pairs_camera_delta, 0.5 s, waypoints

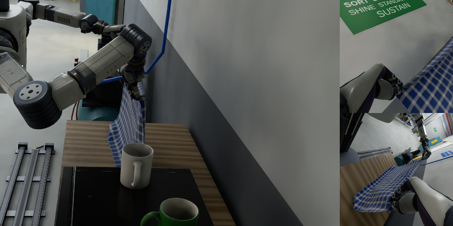R -111 -61 1345, 21 88 43, -41 -31 86, 0, tips 14 36 126, 24 47 125, 7 52 126, -10 43 56, -22 42 51. L -183 -299 1880, 58 81 9, -74 48 48, 0, tips 16 -40 125, 25 -50 126, 4 -46 125, -10 -43 56, -22 -42 51. Base. Camera 860, 12 -92 -38

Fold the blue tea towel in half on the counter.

R: position x=+9 y=+13 z=+6 rotation rx=-0.5 ry=+0.0 rz=-0.8 grip=+1 thumb thumb_x=+3 thumb_y=+23 thumb_z=-9 index index_x=-3 index_y=-8 index_z=-4 middle middle_x=-1 middle_y=-10 middle_z=-5 ring ring_x=+0 ring_y=+0 ring_z=+0 little little_x=+1 little_y=-1 little_z=+1 | L: position x=+9 y=+10 z=+7 rotation rx=+0.0 ry=+0.1 rz=-0.5 thumb thumb_x=+1 thumb_y=-20 thumb_z=-7 index index_x=-5 index_y=+11 index_z=-5 middle middle_x=+1 middle_y=+7 middle_z=-4 ring ring_x=-1 ring_y=+0 ring_z=+0 little little_x=+0 little_y=+0 little_z=+0 | base forward=+0 left=+0 turn_left=+0.0
